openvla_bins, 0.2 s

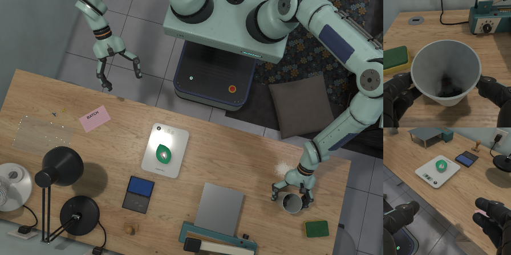R -268 -189 1118, 23 76 61, -93 35 -9, 99, tips 0 -62 177, 15 60 178, -15 60 178. L 405 306 1203, -16 79 59, -98 -21 2, 89, tips 0 57 177, 15 -55 178, -15 -55 178. Camera 1292, 1 -13 -99

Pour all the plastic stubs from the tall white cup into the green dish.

117 95 123 125 132 131 166 128 128 128 128 128 128 128 128 128 128 128 128 128 128 128 151 128 128 128 128 128 128 128 128 128
